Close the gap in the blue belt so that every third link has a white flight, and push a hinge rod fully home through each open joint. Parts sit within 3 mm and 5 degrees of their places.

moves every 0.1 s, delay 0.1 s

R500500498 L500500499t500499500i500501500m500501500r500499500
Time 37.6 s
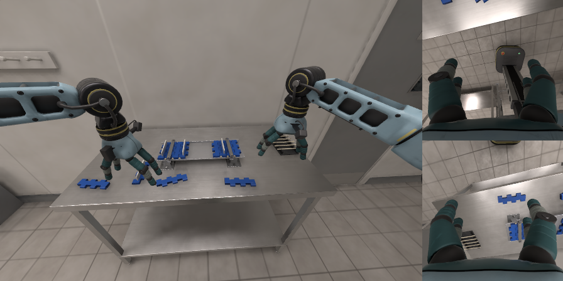C534 R553577342497600500401497515112t519434631i519566631m481566631r481434631e591542278 L439581319499600499599501485112t519566631i519434631m481434631r481566631e388520263

R507499493 L501505504502498500500t500488500i500512500m500512500r500488500
R516499484 L501514512504496501500t500488500
R528498472 L503525523507493501500t500489500i500511500m500511500r500489500
R538499462 L504535533510490501500t500498501i500504501m500504501r500496501
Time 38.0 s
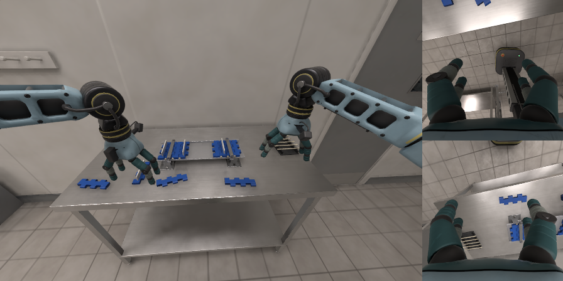C534 R556577339497600500401497515112t519434631i519566631m481566631r481434631e593542277 L440584322498600501599502488095t519555631i519444631m481444631r481556631e389520264

R544500455 L505541539513487501500t500488501i500519501m500519501r500481501
R547500451 L505545542515486501500t500495500i500507501m500507501r500493501
R548500449 L504546543515486501500t500486500i500521500m500521500r500479500e517509533
R548500448 L504547544515487501500t500504498i500494498m500494498r500506498e514518536
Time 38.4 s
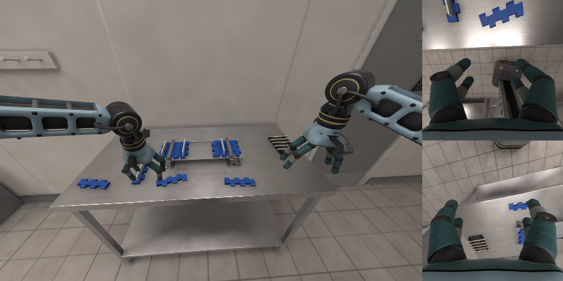C534 R570577325497600501401497515112t519434631i519566631m481566631r481434631e607544264 L441598336495599514600504503074t519546632i519456633m481456633r481544633e393519272

R548500448 L503547544515487501500t500506499e510528538
R547500450 L503547544516486501500e514528537
R541499455 L503547544516486501500e516530536
R534499463 L503546543515486501500e521530535
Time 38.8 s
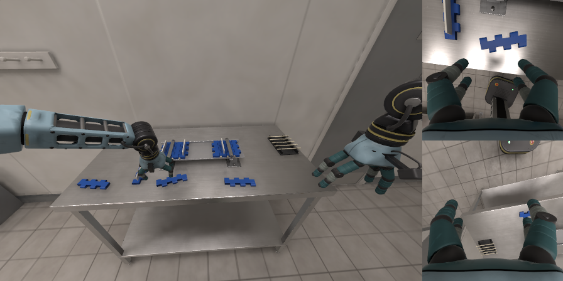C534 R586577309497600501401497515112t519434631i519566631m481566631r481434631e618549246 L441614352490596528598505520083t519550631i519451631m481451631r481549631e398526284

R522499475 L502541537513489501500e522526530
R512499487 L501532530511491501500e520520523
L500521520508494500500e515513515
hold
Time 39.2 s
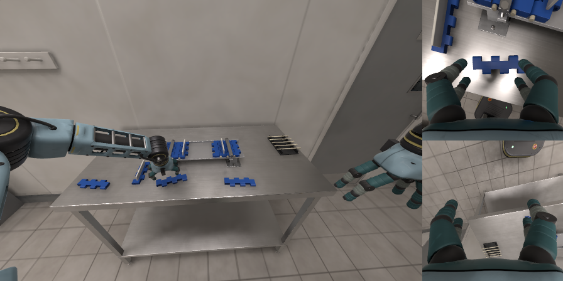C534 R593577301497600501401497515112t519434631i519566631m481566631r481434631e621551236 L442627364484591538594503533084t519551631i519450631m481450631r481550631e405534295

hold
hold
hold
hold
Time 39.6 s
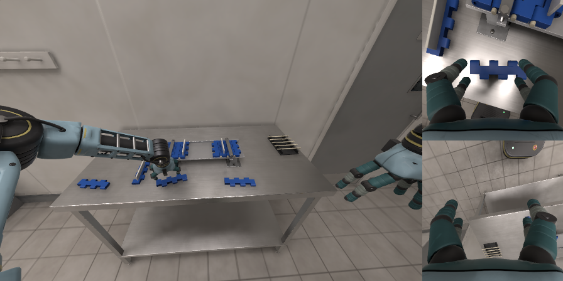C534 R594577301497600500401497515112t519434631i519566631m481566631r481434631e621551236 L442629366484590540594501535084t519551631i519450631m481450631r481550631e407536296

R499500499
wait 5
R499499498 L498499499
L498499498
R499498498
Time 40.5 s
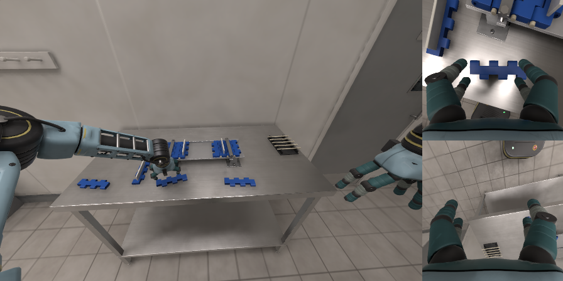C534 R593577301497600500401497515112t519434631i519566631m481566631r481434631e621552236 L442629366484590541594501535084t519551631i519450631m481450631r481550631e407536296

hold
R499499499
hold
hold
L501508498
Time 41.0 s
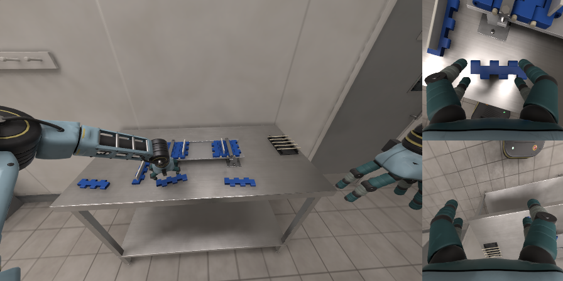C534 R593577301497600500401497515112t519434631i519566631m481566631r481434631e621551236 L442628366484590541594501535084t519551631i519450631m481450631r481550631e406536296

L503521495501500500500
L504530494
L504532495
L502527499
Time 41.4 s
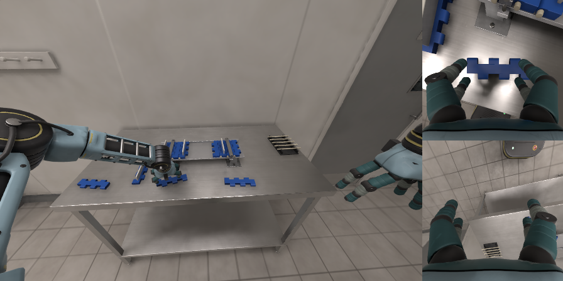C534 R593577301497600500401497515112t519434631i519566631m481566631r481434631e621551236 L443635365483590541594501535084t519551631i519450631m481450631r481550631e408538298

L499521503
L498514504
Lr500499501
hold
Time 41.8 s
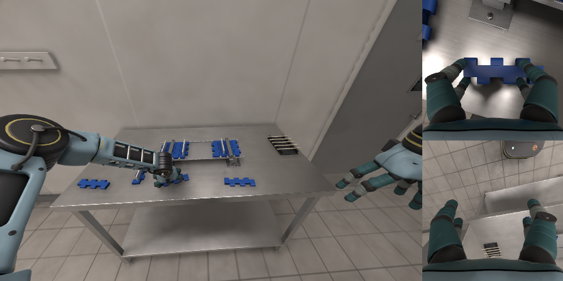C534 R593577301497600500401497515112t519434631i519566631m481566631r481434631e621552236 L443642366484590541594501535084t519551631i519450631m481450631r481552630e411542301

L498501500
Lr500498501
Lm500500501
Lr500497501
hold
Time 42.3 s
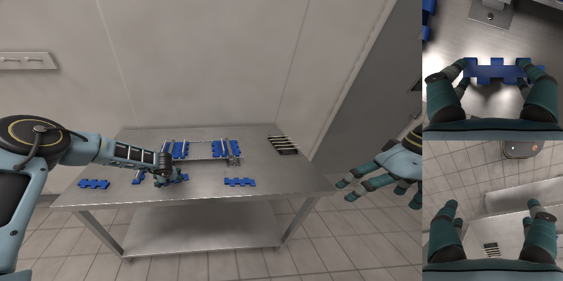C534 R593577301497600500401497515112t519434631i519566631m481566631r481434631e621552236 L443642367484590541594501534084t519551631i519450631m481450631r481552631e411542301

hold
L500492499r500497500
L502483499e494496496
L505475498e491496494
L507474497r500500499e492496495
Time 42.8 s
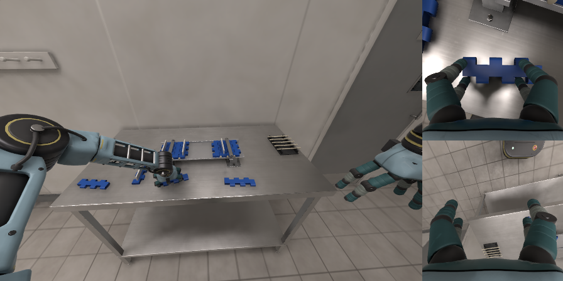C534 R593577301497600500401497515112t519434631i519566631m481566631r481434631e621551236 L443641366484590541594501535084t519551631i519450631m481449631r481550631e410541300

L506481497r500501500
hold
hold
hold
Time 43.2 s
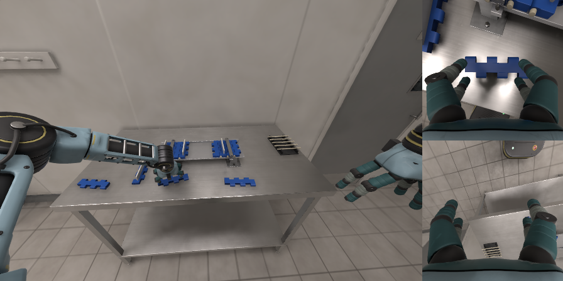C534 R593577301497600500401497515112t519434631i519566631m481566631r481434631e621551236 L445634366484590542594501535084t519551631i519450631m481449632r481550631e408540299

hold
L499499499
hold
hold
hold
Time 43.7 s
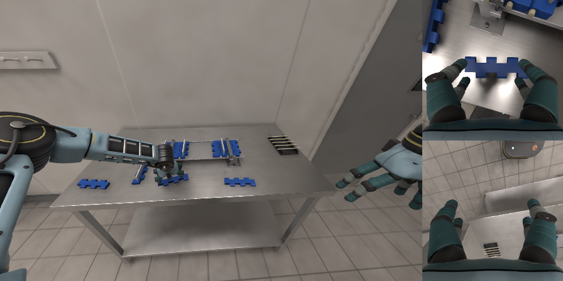C534 R593577301497600500401497515112t519434631i519566631m481566631r481434631e621551236 L445634366484590541594501535084t519551631i519450631m481449632r481550631e408540299

L499508498
L498516497500501500500
L497521498
L497519500
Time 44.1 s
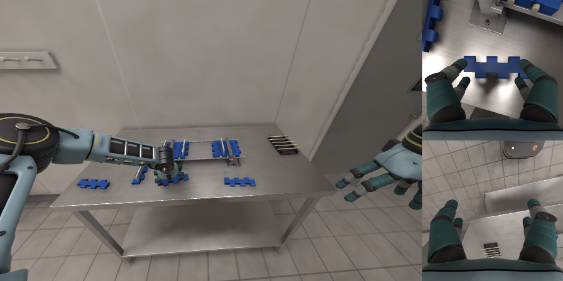C534 R593577301497600500401497515112t519434631i519566631m481566631r481434631e621551236 L445637366484590541594501534084t519551631i519450631m481449632r481550631e409541299

L496514501e508504505
L496509502e509501504
L498505501
L499502500
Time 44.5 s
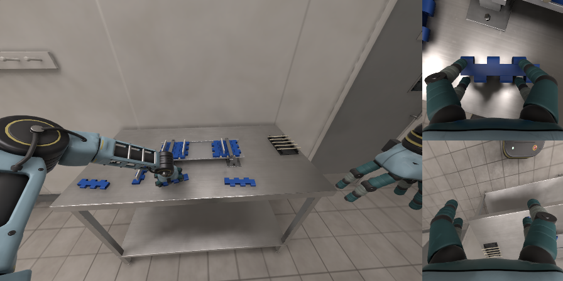C534 R593577300497600500401497515112t519434631i519566631m481566631r481434631e621551236 L444641366484590541594501534084t519551631i519450631m481449632r481550631e411542300

hold
hold
L499501498
L498502498
hold
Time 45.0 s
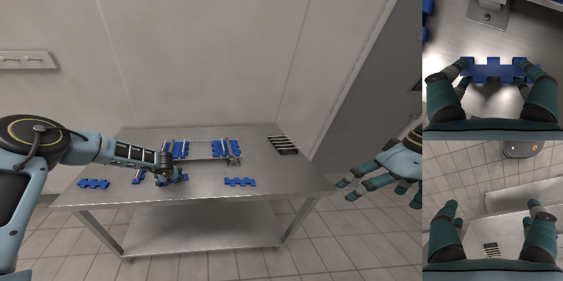C534 R593576301497600500401497515112t519434631i519566631m481566631r481434631e621551236 L444642366484590542594501534084t519551631i519450631m481449632r481550631e411542301

hold
Lm500500499
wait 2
Lt500488500i500513500m500511500r500488500
L499501498m500513500
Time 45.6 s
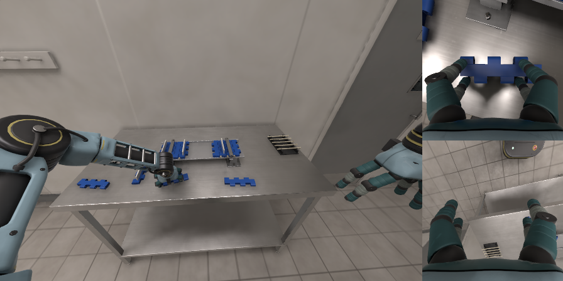C534 R593576301497600500401497515112t519434631i519566631m481566631r481434631e621551236 L444642366484590542594501534084t519551631i519450631m481450631r481551631e411542301

Lt500489500i500513500m500513500r500488500
L499501499t500488500i500512500m500513500r500488500
Lt500488500i500512500m500500501r500501500
L500499500t500492500i500507500m500501500r500499500
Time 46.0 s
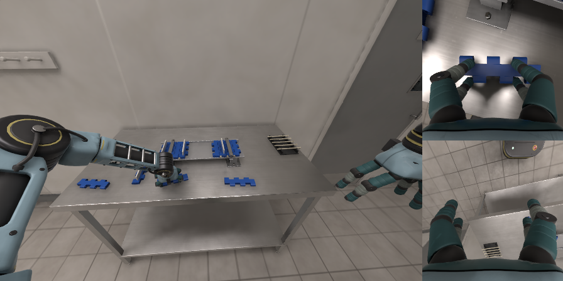C534 R593576301497600500401497515112t519434631i519566631m481566631r481434631e621551236 L444642366484590542594501534059t519538631i519463631m481457631r481544631e411542301

L500494500t500500499m500508500r500492500
L499487500t500497498i500509498m500517499r500483499e495497497
L499482500t500491497i500517495m500526496r500474497e491498496
L500482499i500517495m500527496r500473497e490499496
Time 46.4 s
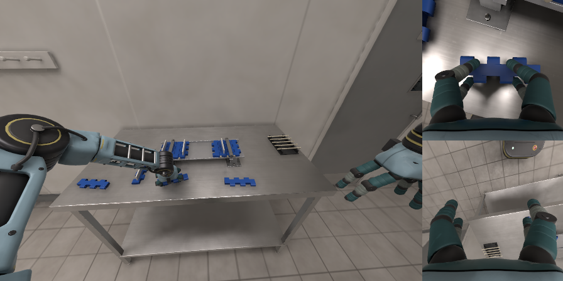C534 R593576301497600500401497515112t519434631i519566631m481566631r481434631e621551236 L444641366484590541594501534040t519529630i519473631m481458631r481544631e411542300

L500488499e494501498
Li500504499
hold
hold
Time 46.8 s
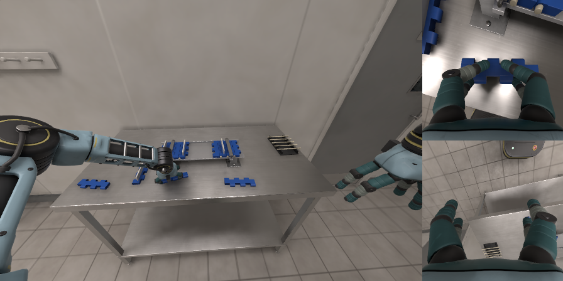C534 R593577301497600500401497515112t519434631i519566631m481566631r481434631e621552236 L444637366484590541594501534016t519520628i519488626m481459631r481543631e408542299

hold
hold
hold
hold
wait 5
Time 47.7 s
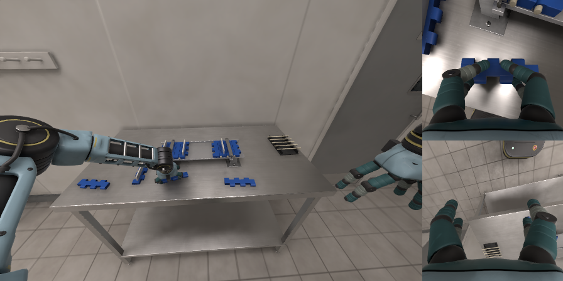C534 R593577301497600500401497515112t519434631i519566631m481566631r481434631e621552236 L444637366484590541594501534016t519520628i519488626m481459631r481543631e408542299

hold
L499499499
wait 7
L500487498
L499474498
L499458499
L499448500
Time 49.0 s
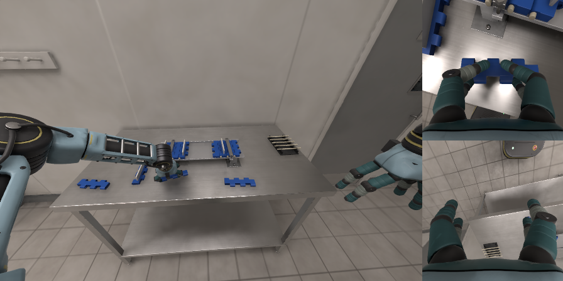C534 R593577300497600500401497515112t519434631i519566631m481566631r481434631e621552235 L444632366484590542594501534016t519520628i519488626m481459631r481543631e407540298

L500442500
L500442499
L500450499e494486488
L500461499
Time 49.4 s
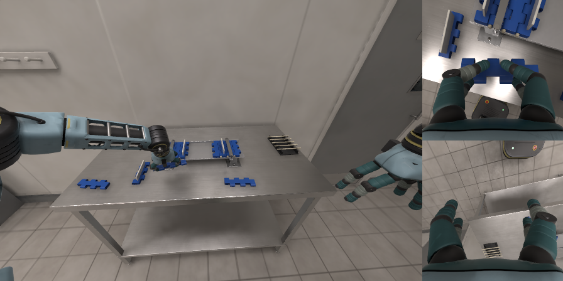C534 R593577301497600500401497515112t519434631i519566631m481566631r481434631e621552236 L444613367484589542594501534016t519520628i519488626m481459631r481543631e404533293

L500477500
L499488500
hold
hold
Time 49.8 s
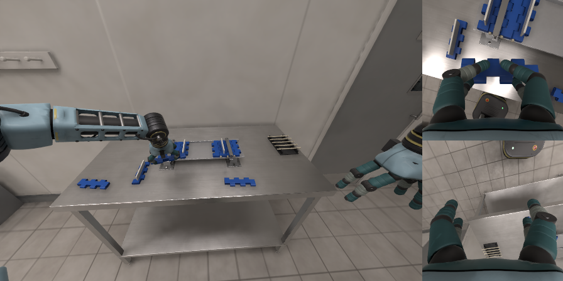C534 R593577301497600500401497515112t519434631i519566631m481566631r481434631e621551236 L444605367484590542594501534016t519520628i519488626m481459631r481543631e403530290

hold
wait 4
L498498499500499500500
L494496499500497498500
L487491500501494497500e495497494
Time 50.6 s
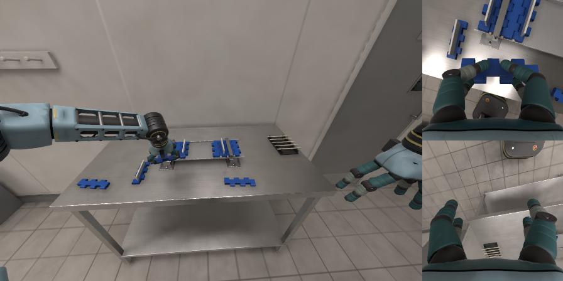C534 R593577301497600500401497515112t519434631i519566631m481566631r481434631e621551236 L444605367484590541594501534016t519520628i519488626m481459631r481543631e403530290

L478486501502490494500e491494490
L469481501502485492500e487491485
L462476500503481489500e483491480
L456473498503477486500e480492475
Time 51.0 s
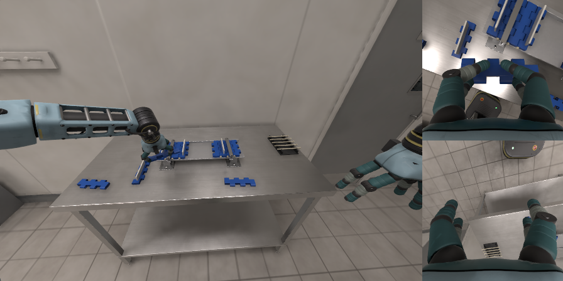C534 R593577301497600500401497515112t519434631i519566631m481566631r481434631e621552236 L437600367485590541589494546016t519520628i519488626m481459631r481543631e399528287

L452470496504473482500e477493470
L449468493504470477500e474496466
L449468490505468473500e472499462
L451470488505467468500e471505460
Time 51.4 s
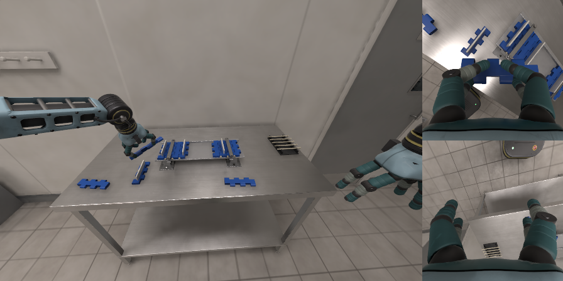C534 R593577301497600500401497515112t519434631i519566631m481566631r481434631e621551236 L423592367491591541571477567016t519520628i519488626m481459631r481543631e391526277

L456472486504466463500e471512460
L462475486503466458500e471519461
L470479487502467454500e472527463
L477486488501469451500e474536468
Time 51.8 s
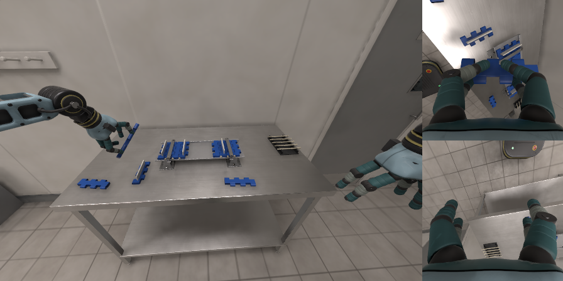C534 R593577301497600500401497515112t519434631i519566631m481566631r481434631e621552236 L408581363515587548518450585016t519520628i519488626m481459631r481542631e381529263

L483498490498472450500
L490514494493476451500e480555486
L502535498487482454500e486563501
L521554502481490459500
